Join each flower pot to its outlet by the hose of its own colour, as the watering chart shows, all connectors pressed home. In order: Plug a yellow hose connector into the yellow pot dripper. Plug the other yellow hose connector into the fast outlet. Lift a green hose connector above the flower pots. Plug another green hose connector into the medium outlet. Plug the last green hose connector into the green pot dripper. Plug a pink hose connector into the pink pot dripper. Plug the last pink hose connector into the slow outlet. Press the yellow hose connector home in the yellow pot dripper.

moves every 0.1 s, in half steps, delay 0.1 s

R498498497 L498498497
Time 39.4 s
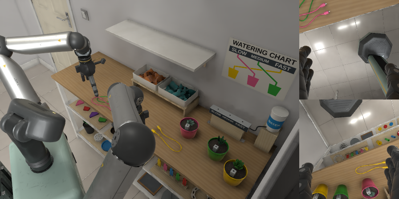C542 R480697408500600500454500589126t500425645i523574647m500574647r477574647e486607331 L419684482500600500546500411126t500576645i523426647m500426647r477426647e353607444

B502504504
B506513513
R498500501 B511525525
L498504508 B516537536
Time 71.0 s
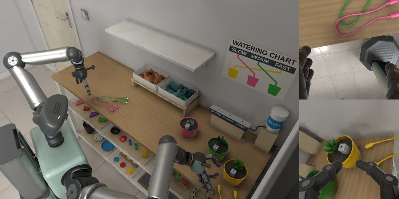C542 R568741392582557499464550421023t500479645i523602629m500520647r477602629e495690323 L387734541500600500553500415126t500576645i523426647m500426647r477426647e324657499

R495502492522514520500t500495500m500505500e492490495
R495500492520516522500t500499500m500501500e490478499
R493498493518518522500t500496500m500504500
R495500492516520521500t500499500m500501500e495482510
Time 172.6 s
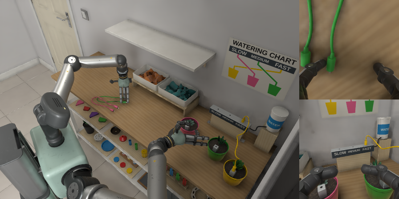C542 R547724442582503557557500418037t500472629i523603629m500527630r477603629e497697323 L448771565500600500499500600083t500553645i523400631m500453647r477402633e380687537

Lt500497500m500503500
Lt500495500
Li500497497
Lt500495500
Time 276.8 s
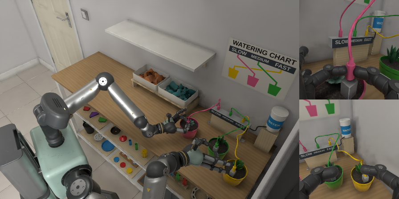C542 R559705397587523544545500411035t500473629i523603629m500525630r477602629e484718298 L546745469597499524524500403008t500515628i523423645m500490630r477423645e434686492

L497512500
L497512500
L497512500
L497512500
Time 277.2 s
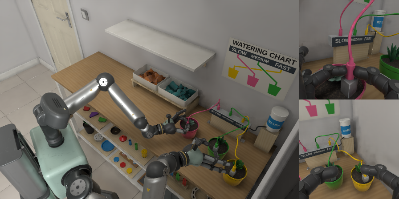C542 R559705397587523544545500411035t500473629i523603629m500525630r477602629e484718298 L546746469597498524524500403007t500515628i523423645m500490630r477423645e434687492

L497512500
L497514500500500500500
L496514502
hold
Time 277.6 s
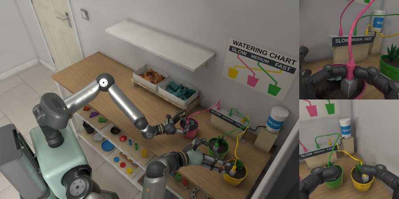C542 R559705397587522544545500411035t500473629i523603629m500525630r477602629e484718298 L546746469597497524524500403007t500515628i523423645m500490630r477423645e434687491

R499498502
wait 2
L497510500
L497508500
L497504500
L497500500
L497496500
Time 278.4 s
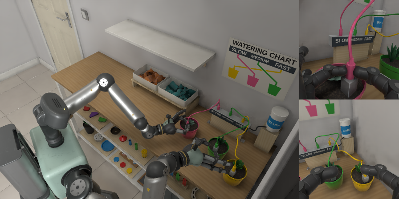C542 R559705397587523544545500411035t500473629i523603629m500525630r477602629e484718298 L546746469597498524524500403008t500515628i523423645m500490630r477423645e434687492

L497494500
hold
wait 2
L497496500
L497498500t500493497m500514491
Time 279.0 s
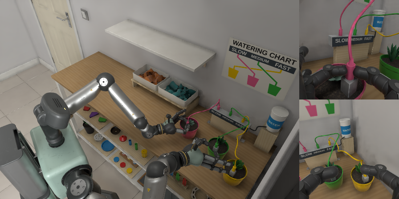C542 R560705397587523544545500411035t500473629i523603629m500525630r477602629e484718298 L546746469597498524524500403008t500515629i523423645m500490630r477423645e434687492

Lt500498499m500505497
Lt500501500m500500501
Lm500499500
L499498502t500501500
Lm500499499
Lt500503500m500497500
Lt500507500i500492496m500491500r500492496
Lt500512500i500486492m500487500r500484492
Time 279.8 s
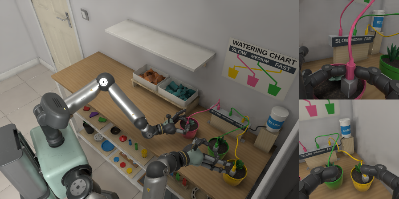C542 R560705397587523544545500411035t500473629i523603629m500525630r477602629e484718298 L546746469597498524524500403013t500518629i523422645m500487631r477423645e434687492

Lt500512501i500486492r500483490
Lt500506501i500487492r500487491
Lt500501500i500490493r500494495
Li500492494r500494495
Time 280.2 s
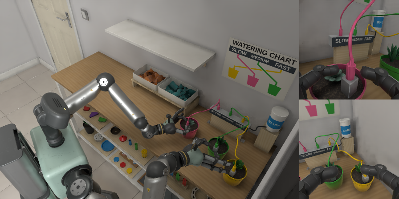C542 R560705397587523544545500411035t500473629i523603629m500525630r477602629e484718298 L546746469597498524524500403035t500528629i523408637m500476631r477408638e434687492

Li500493495
Lr500494495
Li500497497
Lr500495496
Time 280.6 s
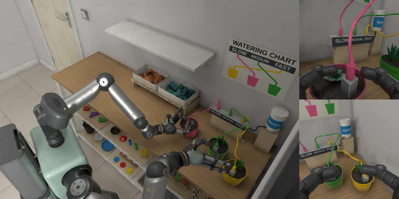C542 R560705397587523544545500411035t500473629i523603629m500525630r477602629e484718298 L546746469597498524524500403035t500527629i523398630m500475631r477406636e434687492

hold
Li500496496r500495496
L496498499i500496496
L487494498i500496496r500496497
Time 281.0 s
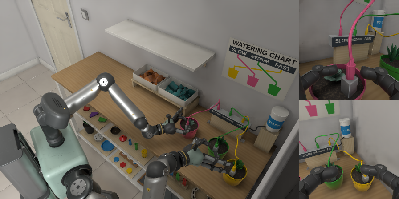C542 R560705397587523544545500411035t500473629i523603629m500525630r477602629e484718298 L546746469597498524524500403035t500527629i523401632m500475631r477403634e434687492

L475490494i500496496r500496497
L457482491i500496496r500496496
L442476485i500496496
L431470482r500497497
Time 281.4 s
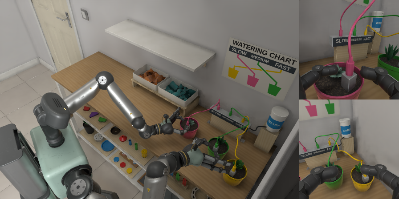C542 R560705397587523544545500411035t500473629i523603629m500525630r477602629e484718298 L539744468597498524524500403035t500527629i523401633m500475631r477400632e431685497

L425464480r500498498
L425458478499500502500
L429456476i500496496
L442460481
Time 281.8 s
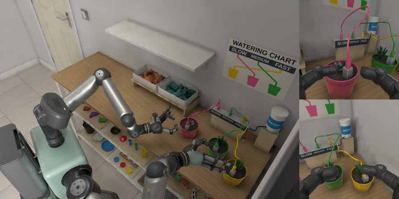C542 R559705397587522544545500411035t500473629i523603629m500525630r477602629e484718298 L524736463597500523523500403035t500527629i523402633m500475631r477402633e426697513

L454466482r500498498
L460470481
L460470483i500496496e505672504
L458466487r500497498
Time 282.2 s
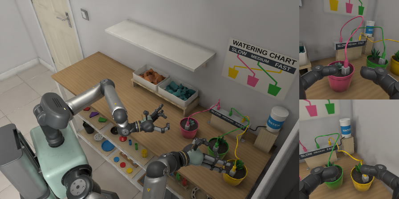C542 R560705397587523544545500411035t500473629i523603629m500525630r477602629e484718298 L515729459597500523523500403035t500527629i523402633m500475631r477403634e428722518

L455462487e491640471
L464470489r500496497
L477478491i500496496r500495496
L487488493
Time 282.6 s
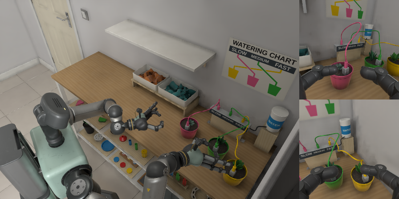C542 R559705397587523544545500411035t500473629i523603629m500525630r477602629e484718298 L507722457597500524524500403035t500527629i523402633m500475631r477400632e427756511

L492496497500500500500
hold
Li500496496
R497500500
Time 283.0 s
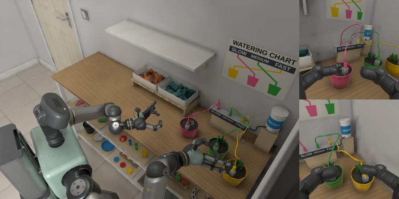C542 R560705397587523544545500411035t500473629i523603629m500525630r477602629e484718298 L507721457597500523523500403035t500527629i523402634m500475631r477398629e427757510

R497506500500502497500
R500516500500506497500
R504528501501510496500
R512540501501514496500 Li500496496
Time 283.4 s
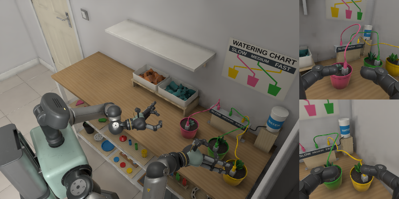C542 R560708397589521541542500409035t500473629i523603629m500525630r477602629e484719298 L506721457597500524524500403035t500527629i523403634m500475631r477397629e427757510

R514550501502516494500
R519554501502518494500
R521556498502520494500e513508512
R524554500501520491500 Li500496497
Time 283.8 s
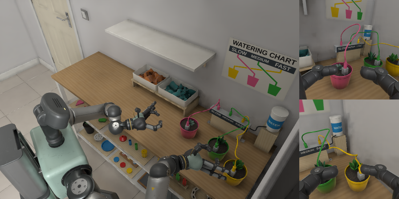C542 R564717396593518532532499405035t500473629i523603629m500525630r477602629e486721300 L507721457597500524524500403035t500527629i523403634m500475631r477397629e427757510

R526552502501520491500
R528552503501522491500
R534548505503522490500 Li500496496
R536546504503522492500e521502525 Li500496497
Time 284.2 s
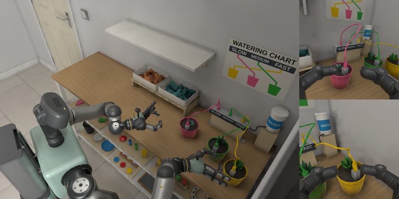C542 R571731396598511515515499401035t500473629i523603629m500525630r477602629e490724304 L507721457597500524524500403035t500527629i523401632m500475631r477397629e427756511

R536540501503520492500 Le502500501
R536530501501518491500
R541528498500512493500e527460542
R547524500e520454537 Le500492503
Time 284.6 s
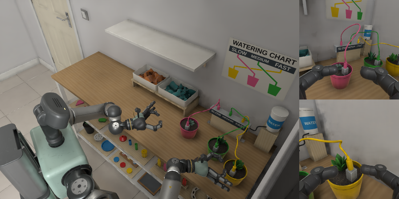C542 R579740396600507502502499400035t500473629i523603629m500525630r477602629e494722309 L507721457597500524524500403035t500527629i523398630m500475631r477397629e427757510

R546522498e515466531
R540518499500500500500
R527512500
R513506502
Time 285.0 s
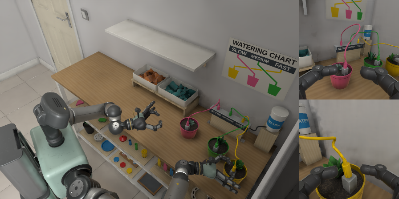C542 R590745395600504500500500400035t500473629i523603629m500525630r477602629e498715316 L507721457597500524524500403035t500527629i523397629m500475631r477397629e427757510

R504502501
R502502501
hold
hold
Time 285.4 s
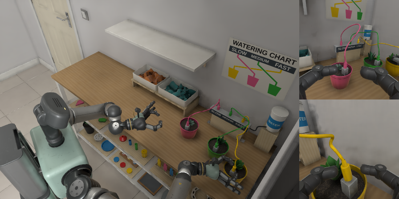C542 R592746395600505500500500400035t500473629i523603629m500525630r477602629e499715317 L507721457597500523523500403035t500527629i523397629m500475631r477397629e427757510

hold
R493496500t500503500m500498500
R491496499t500505500m500495500
R493496500
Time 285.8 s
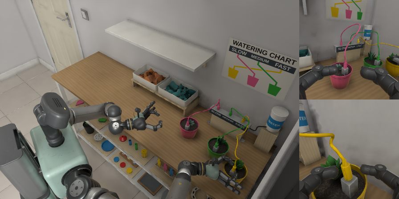C542 R592746395600505500500500400031t500475629i523603629m500524630r477602629e499715316 L507721457597500524524500403035t500527629i523397629m500475631r477397629e427757510

Rm500495500
Rt500503500m500495500
hold
Rt500503499
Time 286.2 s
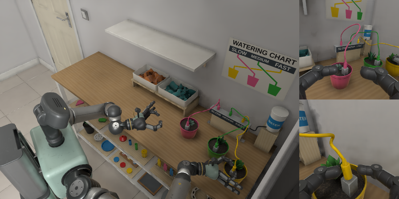C542 R591746395600505500500500400022t500478629i523603629m500518630r477602629e499715316 L507721457597500524524500403035t500527629i523397629m500475631r477397629e427757510

Rt500499499
Rt500503498i500497503m500494497r500497502
Rt500501500i500501500m500500501r500501500
Rt500502500i500499501m500497499r500500501
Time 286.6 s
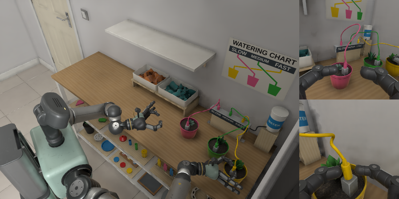C542 R591746395600505500500500400017t500480628i523602630m500515629r477601631e499715316 L507721457597500524524500403035t500527629i523397629m500475631r477397629e427757510

Rt500505498i500496503m500493497r500497503
Rt500508496i500493506m500487493r500494505
Rt500509495i500493505m500486492r500492507
Rt500510496i500495504m500487494r500493505
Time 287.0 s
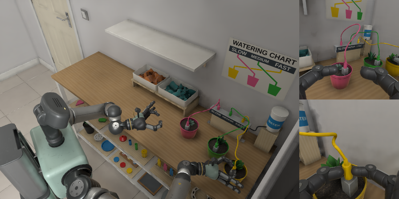C542 R591746395600505500500500400010t500483627i523594636m500511627r477595636e499715316 L507721457597500524524500403035t500527629i523397629m500475631r477397629e427757510

Ri500496503
Rr500496502
Rt500511495i500499501m500485492r500495503
Rr500493504
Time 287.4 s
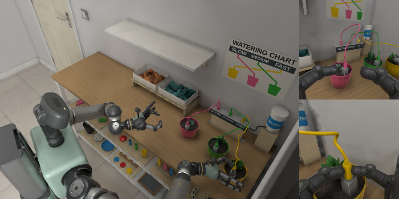C542 R591746395600505500500500400009t500484628i523590640m500511629r477589639e499715316 L507721457597500523523500403035t500527629i523397629m500475631r477397629e427757510

Rr500493504
hold
Rm500484490r500495502
hold
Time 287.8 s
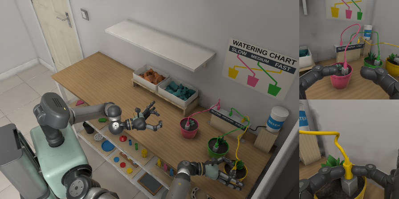C542 R591746395600505500500500400009t500485629i523589640m500511629r477580644e499715316 L507721457597500524524500403035t500527629i523397629m500475631r477397629e427757510

R498498499r500496502
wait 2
R498500499
R498502499
R500506500 L497498500
R500510500
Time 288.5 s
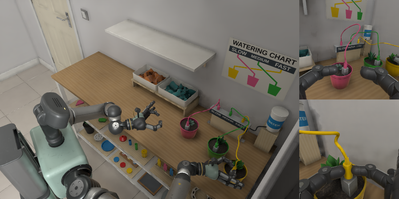C542 R591746395600505500500500400008t500484629i523589640m500511629r477578645e499715316 L506721457597500524524500403035t500527629i523397629m500475631r477397629e427756511

R500514500
R500514500
R500516500
hold
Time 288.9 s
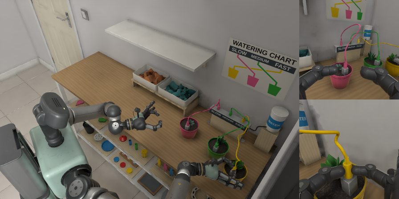C542 R591746395600504500500500400008t500485629i523589640m500511629r477578645e499715317 L506721457597500524524500403035t500527629i523397629m500475631r477397629e427756511

hold
R501512498
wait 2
Rt500512492m500481487
R498512499t500513492m500480486r500499500
R498514499
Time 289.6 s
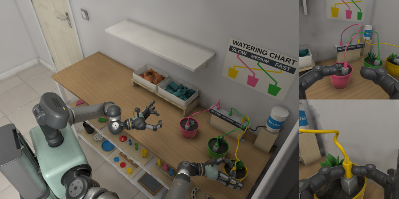C542 R591747395600504500500500400008t500485629i523589640m500511629r477578645e499715317 L506721457597500524524500403035t500527629i523397629m500475631r477397629e427756511

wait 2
R498512499t500512493m500481488
R498508499
R498504499t500511494m500483489
R498500499
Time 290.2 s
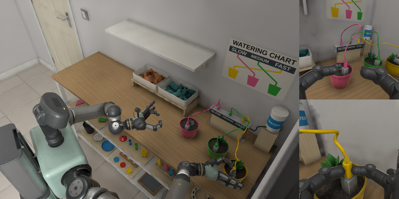C542 R591747395600504500500500400008t500485629i523589640m500511629r477577645e499715317 L506721457597500524524500403035t500527629i523397629m500475631r477397629e427756511

R498498499
R498496499t500510494
hold
hold
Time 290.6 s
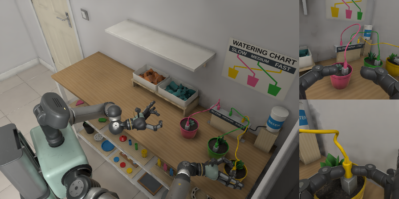C542 R591747395600505500500500400008t500485629i523589640m500511629r477577645e499715316 L507721457597500524524500403035t500527629i523397629m500475631r477397629e427756511

hold
hold
hold
R496496499
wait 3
R496498499t500508496m500487492
Rt500503499m500495498
Rt500499500m500501500
R497500500
Rt500499500
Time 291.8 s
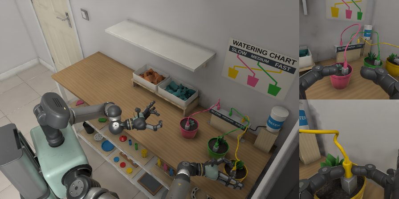C542 R591747395600505500500500400010t500483629i523589640m500511630r477577645e499715316 L507721457597500523523500403035t500527629i523397629m500475631r477397629e427757511

Rt500499500m500502500
Rt500496500m500503500
Rt500492499i500504497m500508500r500508496
Rt500488501i500507495m500511501r500516491
Rt500491500i500507495m500511501r500517491
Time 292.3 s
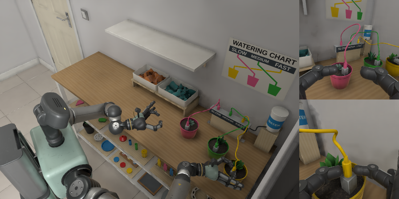C542 R591747395600505500500500400023t500477629i523592638m500518630r477583642e499715316 L507721457597500523523500403035t500527629i523397629m500475631r477397629e427756511

Rt500496501i500508494r500516490
Rt500499500r500511492
R497496500i500505496r500507494
Ri500504496
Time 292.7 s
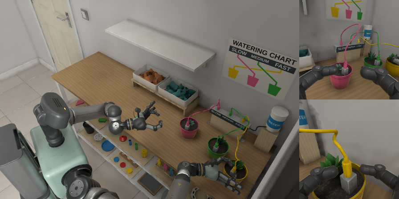C542 R591747395600505500500500400034t500473629i523599633m500525631r477600632e499715316 L507721457597500524524500403035t500527629i523397629m500475631r477397629e427756511

Ri500504497
Ri500503497r500503497
hold
hold
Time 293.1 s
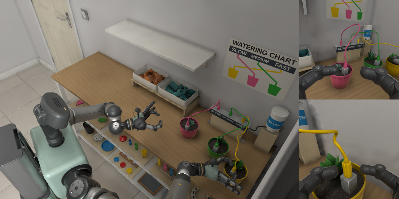C542 R591747395600505500500500400034t500473629i523602630m500525631r477600631e499715316 L507721457597500524524500403035t500527629i523397629m500475631r477397629e427756511

R487496501r500504497
R474492501
R458484499r500503498e493490490
R445476497500500500500e487488483
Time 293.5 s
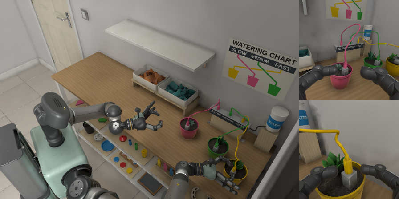C542 R586745395600505500500500400034t500473629i523603629m500525631r477603629e497714315 L507721457597500523523500403035t500527629i523397629m500475631r477397629e427756511

R439464495499494504500e475512462
R439454493500486507500r500499501
R445448487499484509500
R452444488497482510500
